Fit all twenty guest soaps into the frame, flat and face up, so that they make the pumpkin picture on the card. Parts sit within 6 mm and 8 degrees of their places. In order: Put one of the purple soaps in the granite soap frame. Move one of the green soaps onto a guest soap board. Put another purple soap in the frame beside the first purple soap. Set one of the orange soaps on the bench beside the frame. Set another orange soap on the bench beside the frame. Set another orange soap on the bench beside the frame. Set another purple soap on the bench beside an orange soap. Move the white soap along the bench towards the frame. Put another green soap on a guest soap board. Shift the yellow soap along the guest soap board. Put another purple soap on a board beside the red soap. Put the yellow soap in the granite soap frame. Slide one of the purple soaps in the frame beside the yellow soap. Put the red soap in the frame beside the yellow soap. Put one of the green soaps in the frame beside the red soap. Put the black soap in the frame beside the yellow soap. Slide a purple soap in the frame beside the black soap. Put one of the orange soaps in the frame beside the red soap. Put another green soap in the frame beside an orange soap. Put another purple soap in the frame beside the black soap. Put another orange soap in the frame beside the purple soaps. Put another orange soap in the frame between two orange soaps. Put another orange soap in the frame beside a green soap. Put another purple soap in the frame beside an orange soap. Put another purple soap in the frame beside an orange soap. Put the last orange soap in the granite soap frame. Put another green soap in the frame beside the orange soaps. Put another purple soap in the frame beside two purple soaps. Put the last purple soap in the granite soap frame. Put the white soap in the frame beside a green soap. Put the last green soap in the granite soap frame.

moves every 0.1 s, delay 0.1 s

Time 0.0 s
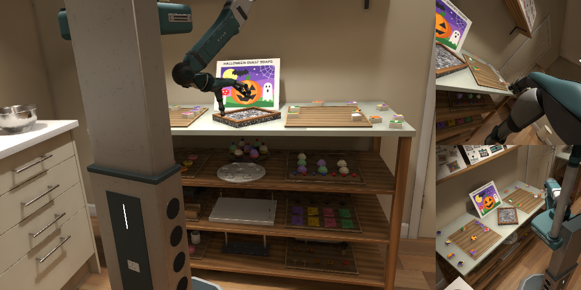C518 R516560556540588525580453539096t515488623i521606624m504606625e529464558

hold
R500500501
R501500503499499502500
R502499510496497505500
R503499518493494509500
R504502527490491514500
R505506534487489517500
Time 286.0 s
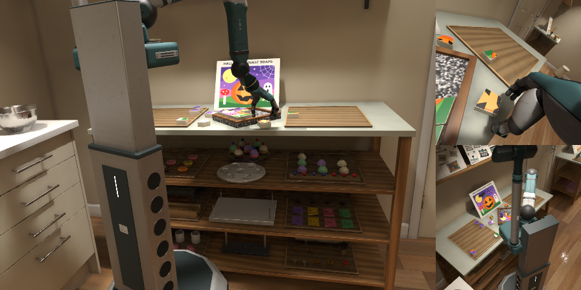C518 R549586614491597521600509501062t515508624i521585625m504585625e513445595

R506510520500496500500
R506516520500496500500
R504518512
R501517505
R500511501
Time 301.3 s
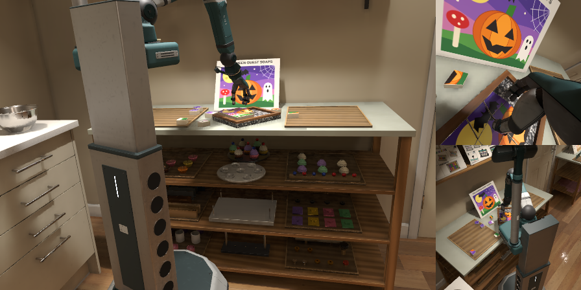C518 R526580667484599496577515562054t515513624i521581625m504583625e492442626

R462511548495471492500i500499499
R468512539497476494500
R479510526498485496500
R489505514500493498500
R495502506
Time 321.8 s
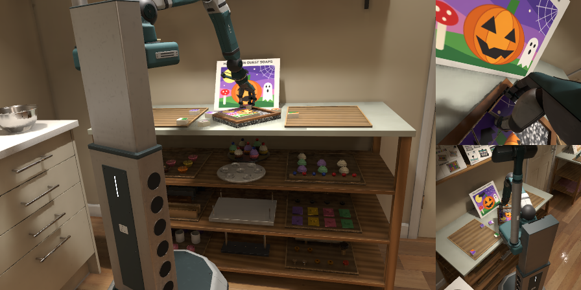C518 R534587678487599499576511564040t514519624i521574625m504574625e494453629

R500503503494501507500
R501504505491500509500t501505499i499496499m500497499
R501503504493500506500t500502500i500499500m500499500
R501502501t500499500i500501500m500501500
Rt500497500i501504500m500504500
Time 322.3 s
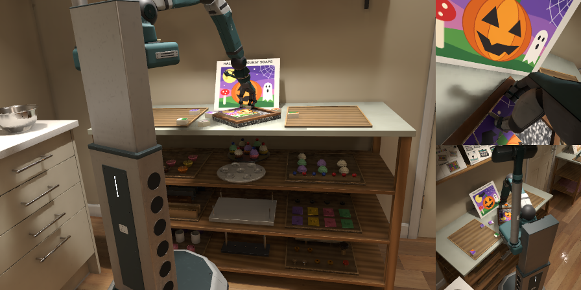C518 R534588679477597489575525561040t514518624i521573625m504574625e494456630

R500501500500500500500t500495500i500506500m500506500
Rt501493500i500507500m500507500
Rt501493500
Rt501496500m500502500
Rt501500500
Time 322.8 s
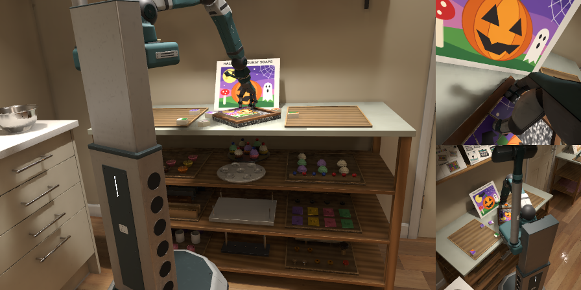C518 R534589680476596488575526561054t514512624i521581625m504581625e495457630

R500499500
R500494500
R499489500t500501500
R498484500
R494482500500498499500
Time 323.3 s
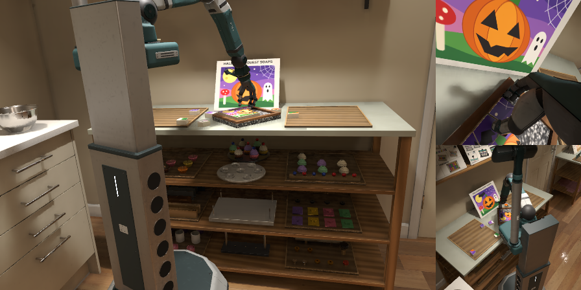C518 R534586679476596488575526561056t515511624i521582625m504582625e494455630

R481488499500494498500t500505500i500497500m500498500
R465495498500489497500t500503500m500497500
R447499498500482494500t500504500m500498500
R434500497500477493500t500499500
R427499496501475492500t499500500m500499500
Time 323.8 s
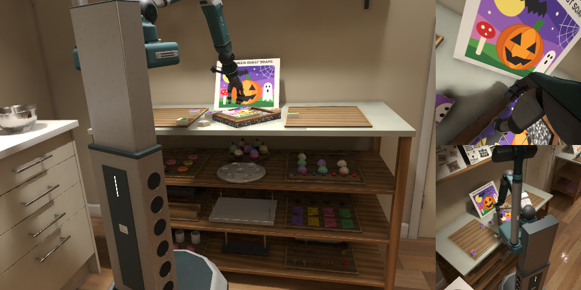C518 R520581679484598485565522573050t515515624i521579625m504580625e487445632

R425499496501473492500
R425500496501472492500
R425502496501472492500
R424502496502470492500
R425501496503470492500
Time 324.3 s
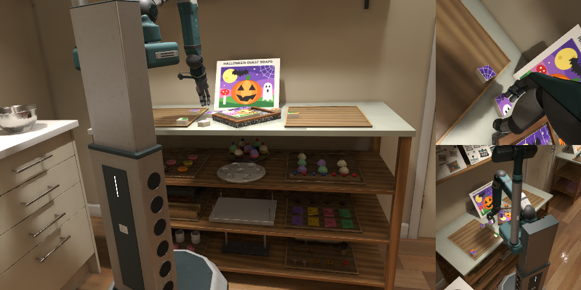C518 R478581677511598486517512598050t515514624i521579625m504579625e468439640

R426501494504469492500
R425501493504468492500
R423501492504468492500
R422500492505467492500
R424500492506467492500
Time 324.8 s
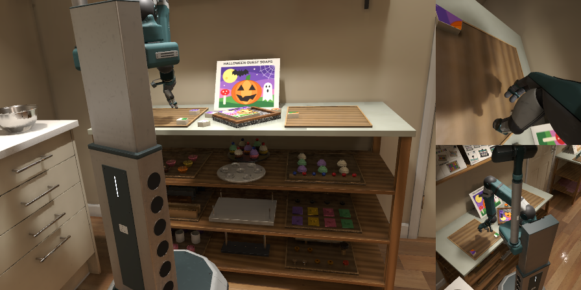C518 R440581674530595505461507592050t515514624i521579625m504579625e441439647

R425503492507468493500
R425506491507469493500
R426507491508470494500t501500500
R434507492507473495500
R444507493506478496500
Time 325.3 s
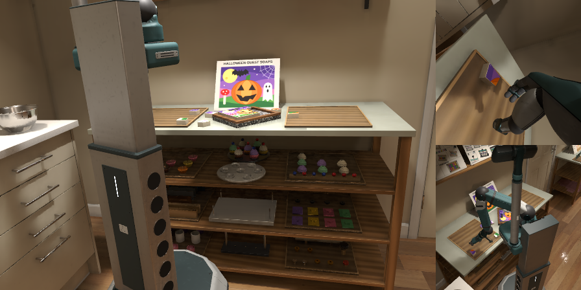C518 R402583672532587537417507556050t515514624i521579625m504579625e411444645

R462505495504486498500
R479502497502493499500
R491501499501497500500
hold
R498500500
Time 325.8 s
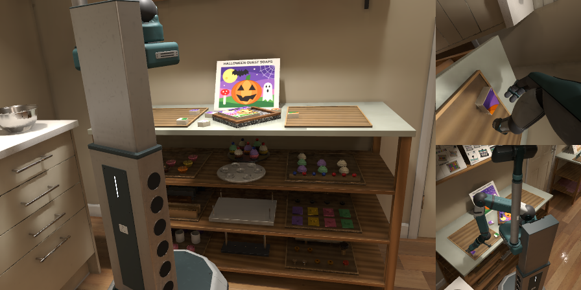C518 R388584671528584547409508540050t515514624i521579625m504579625e400447641

hold
hold
hold
R500501498501499500500
R499502496
R498507495501498500500
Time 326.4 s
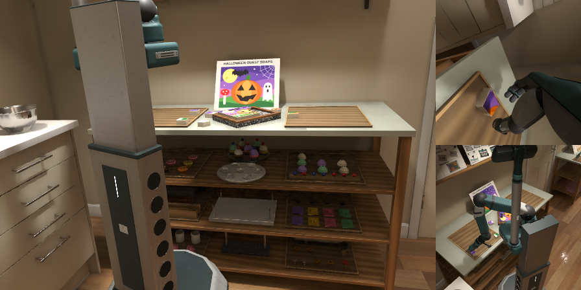C518 R387585671527584548408507539050t515514624i521579625m504579625e399448641

R497513494502497499500
R498518496
R499520499t500505500i500495500m500495500
R500514500
R500506499i500495500m500495500
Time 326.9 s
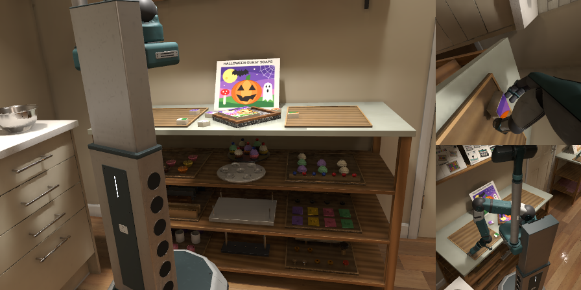C518 R386593669526583550407507537045t516517624i521577626m504576625e397456642

R499501499t500504500i500495500m500495500
Rt500504500i500495500m500495500
Ri500495500m500495500
R500500500500500500500t500499500i500499500m500498500
Rt500504499i500497499
Rt500508499i500495499m500499499
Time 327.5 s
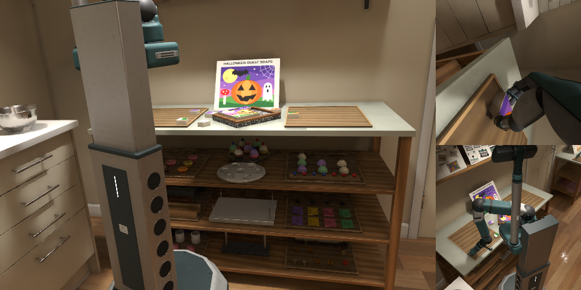C518 R386593669526583550407507536035t516520624i521571626m504570626e396458643

Rt500509499
Rt500509499i499495499m500497499
R500499500
R501494500
R501487500i500494499
